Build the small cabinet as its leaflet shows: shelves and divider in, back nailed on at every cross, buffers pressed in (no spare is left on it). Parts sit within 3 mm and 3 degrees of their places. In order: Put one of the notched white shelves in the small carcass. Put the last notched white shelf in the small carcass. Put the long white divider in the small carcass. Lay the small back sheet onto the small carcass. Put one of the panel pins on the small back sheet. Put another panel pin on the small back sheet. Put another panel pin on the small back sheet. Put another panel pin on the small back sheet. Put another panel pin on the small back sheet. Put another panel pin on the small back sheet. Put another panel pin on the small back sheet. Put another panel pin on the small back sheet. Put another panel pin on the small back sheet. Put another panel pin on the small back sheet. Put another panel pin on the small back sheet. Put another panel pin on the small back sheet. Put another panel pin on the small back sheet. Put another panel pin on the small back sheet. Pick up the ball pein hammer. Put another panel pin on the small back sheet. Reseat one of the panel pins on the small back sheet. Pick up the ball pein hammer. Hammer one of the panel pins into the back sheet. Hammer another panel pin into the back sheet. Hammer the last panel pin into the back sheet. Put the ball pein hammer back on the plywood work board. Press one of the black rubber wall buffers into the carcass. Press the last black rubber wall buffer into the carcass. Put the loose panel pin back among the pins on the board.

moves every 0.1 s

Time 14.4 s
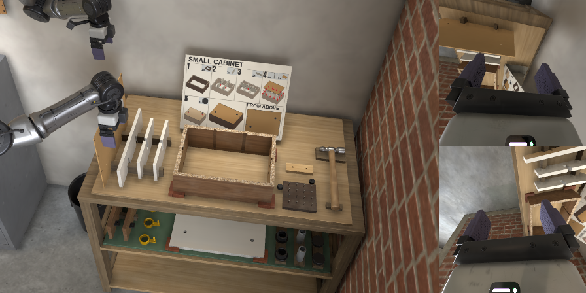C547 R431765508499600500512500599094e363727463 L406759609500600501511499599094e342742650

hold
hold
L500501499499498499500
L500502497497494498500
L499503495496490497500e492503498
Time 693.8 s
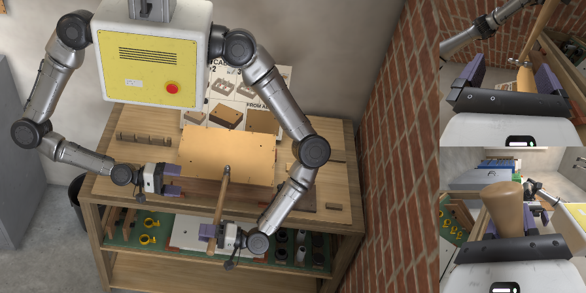C547 R500810455401496511501403474033e582760495 L483798490599501488499600500094e362777520

R503386527547504516500
R497409543540507514500
R496449529523504508500
R498482509
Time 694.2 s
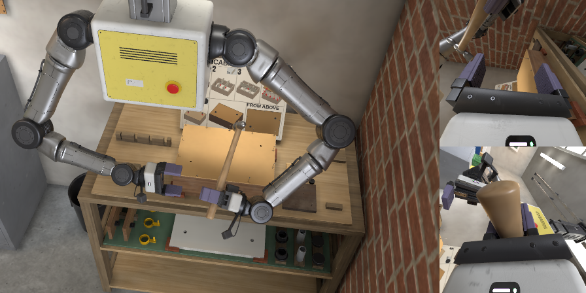C547 R500781467403477511511425435031e597744501 L484798490599501488499600500094e362777520

R500498500501501501500
hold
hold
R498545491483496492500
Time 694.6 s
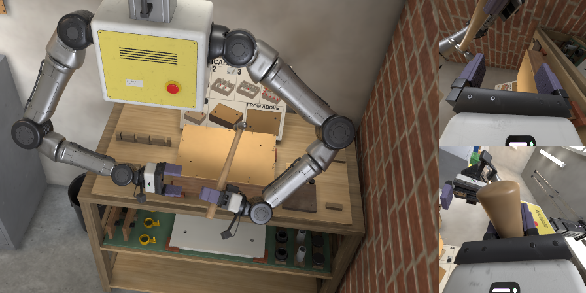C547 R500781467404476512512423437031e597744500 L484798490599501488499600500094e362777520

R497591482463493485500
R496616480452494482500
R498613482455497481500
R503552481483500489500
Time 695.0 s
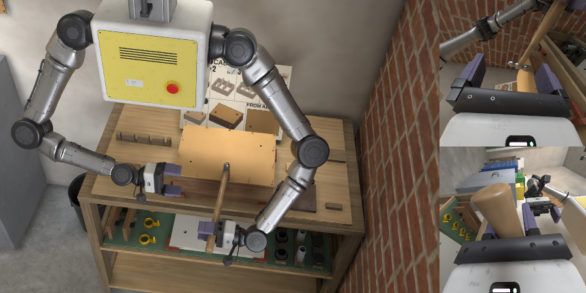C547 R499825459401504512495400494038e581762497 L483798490599501488499600500094e362777520

R505459479520500503500e512483492
R505397495539501514500
R502388527543504516500
R499405546539506514500
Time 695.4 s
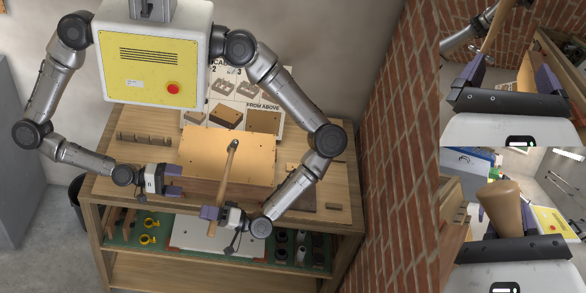C547 R500793459402486512507412453031e592750497 L484798489599501488499600500094e362777520

R498443534524504509500
R499477512
hold
R499499499
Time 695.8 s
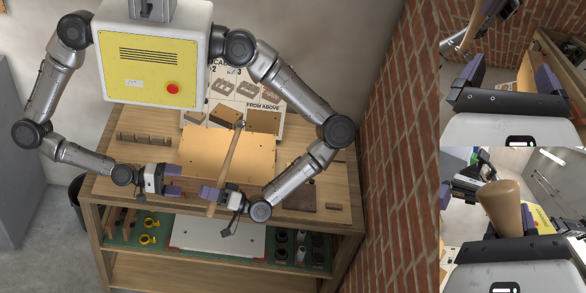C547 R499779467404475512513423437031e598744501 L483798490599501488499600500094e362777520

R500510499498499497500
R498551490481496491500
R495592481463494485500
R494613478454495482500
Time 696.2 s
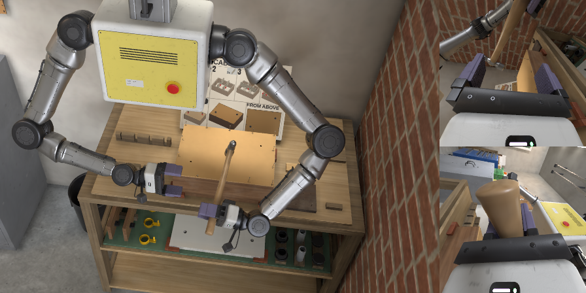C547 R498804463401491512506404473031e591752499 L484798490599501488499600500094e362777520

R496611478456497481500
R503543478487499491500
R509450476523500505500e515480491
R510395496540501514500
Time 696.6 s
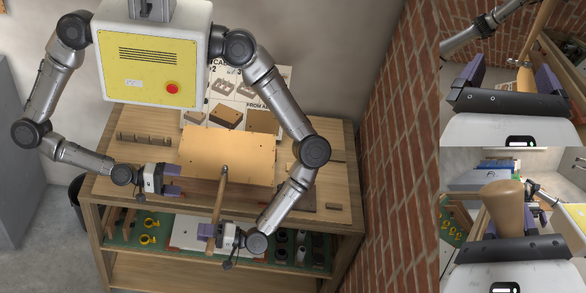C547 R498815455401499512499402482032e582759495 L483798490599501488499600500094e362777520

R506391530542504516500
R500410550537505513500
R498445536523504509500
hold
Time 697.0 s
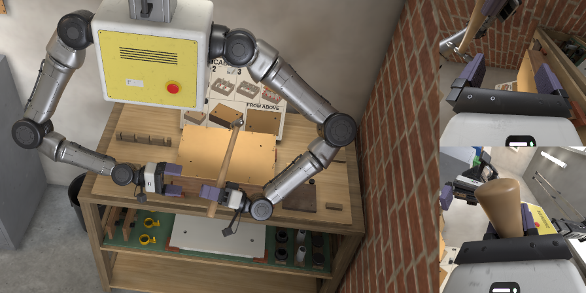C547 R500779468404476511512423438031e598743502 L484798490599501488499600500094e362777520

R500496500
hold
hold
R499546491483496492500
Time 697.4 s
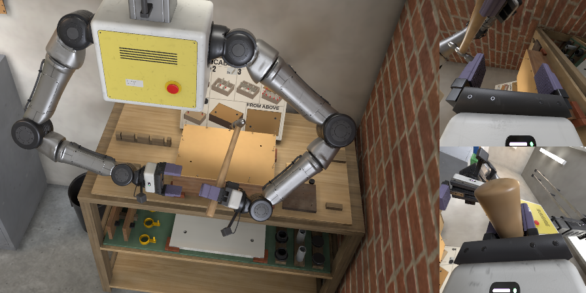C547 R500779468404475511513421440031e598744502 L484798490599501488499600500094e362777520

R498593481463494485500
R496617478452495482500
R495613477455497481500
R501553476483499489500
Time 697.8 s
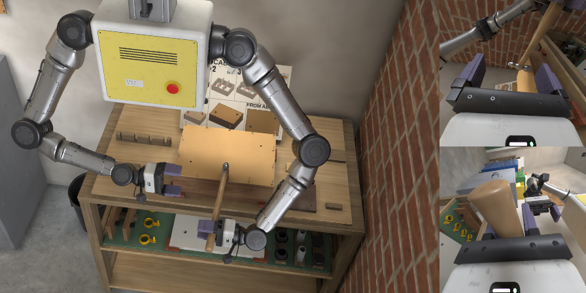C547 R498823459401504512496400497038e582761498 L483798490599501488499600500094e362777520

R506460473519500503500
R509398492538500513500e540458502
R506390526540503515500
R501404553537505514500
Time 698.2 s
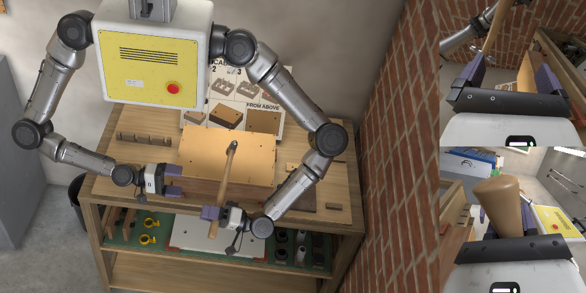C547 R500792458402486511508409458031e592750498 L484798489599501488499600499094e362777520

R499438542524504510500
R500473518
hold
R499499500
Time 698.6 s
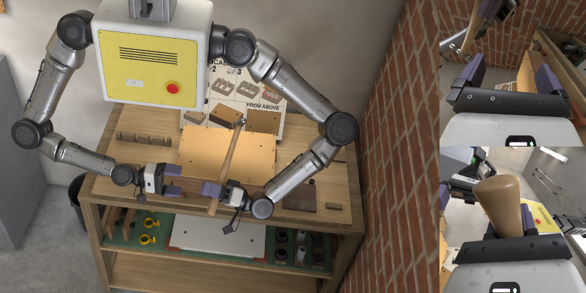C547 R500777469404475511514420442030e599743503 L483798489599501488499600500094e362777520

R499504499501500498500
R499542490486497492500
R498587480467494486500
R495615476454495482500
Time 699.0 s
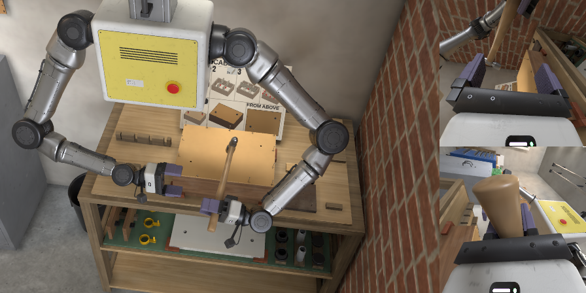C547 R500800464401489512507404473031e593750501 L484798490599501488499600500094e362777520

R494617477453497480500
R500549476483499490500
R509455475522500504500
R512399496541501514500e541458504
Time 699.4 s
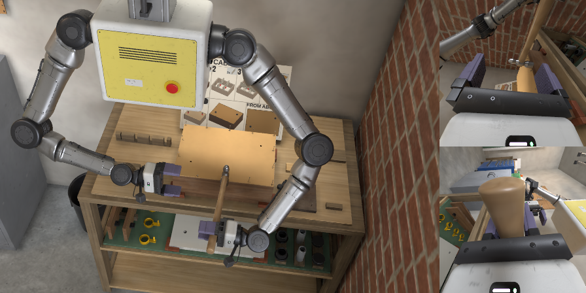C547 R500807454401495512502402479033e584758495 L483798490599501488499600500094e362777520

R507394532544504515500
R500414552538506513500
R499449536522504508500
R500481511
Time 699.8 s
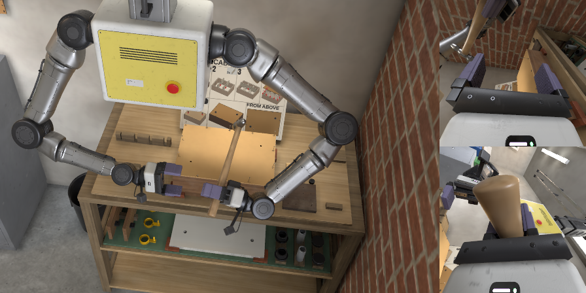C547 R501778469403477511513420442031e599743502 L484798490599501488499600500094e362777520

R500496499502500501500
R499499500
R500499501503500499500
hold
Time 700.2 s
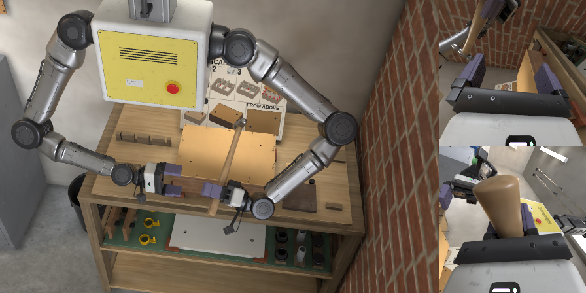C547 R501778469404475511514420442030e599743503 L483798490599501488499600500094e362777520

R500499499
R499513497497499497500
R498552489479496491500
R496591480461494485500
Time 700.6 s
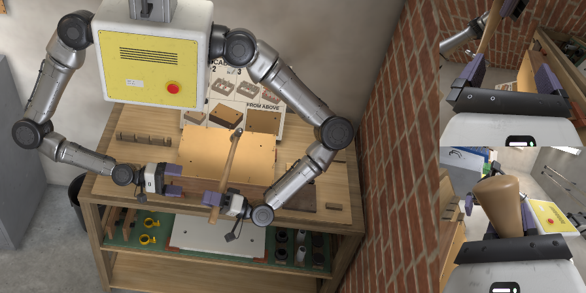C547 R501792466402484513510408462031e596746501 L484798490599501488499600500094e362777520

R494613475452495481500
R495602476459498482500
R502521475496499494500
R508433478528499508500e521473494
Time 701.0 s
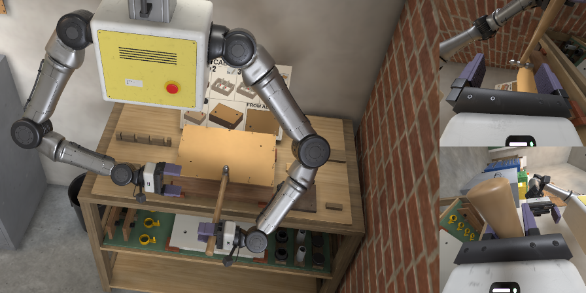C547 R499815456401500512498401490031e582760496 L483798490599501488499600500094e362777520

R509393509544502516500
R504399547546506517500
R500436549532505512500
R499471524515503506500
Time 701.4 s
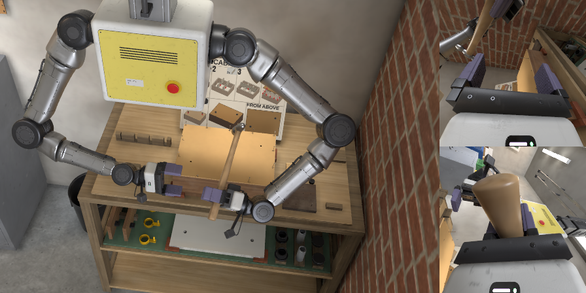C547 R501781469403477510513420442030e598744502 L484798490599501488499600500094e362777520

hold
hold
R512515495505500494500
R525529490509500488500
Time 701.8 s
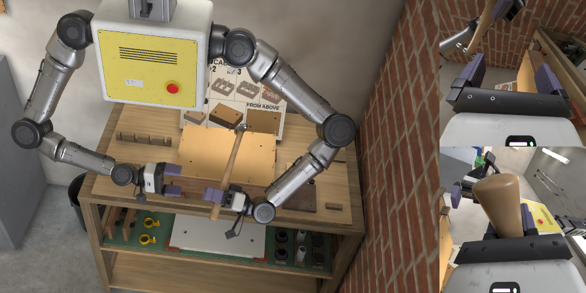C547 R504785468403479511511421440030e598744502 L483798490599501488499600500094e362777520

R533536486510500486500
R533536485509500485500
R531537486509501486500
R528535487509501486500
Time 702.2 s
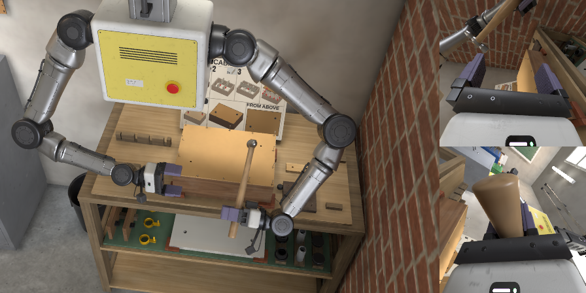C547 R517799462401495512496427432030e598743500 L483798490599501488499600500094e362777520

R518522492
R507510497500499496500
R502514499481499500500
R501525497460500503500
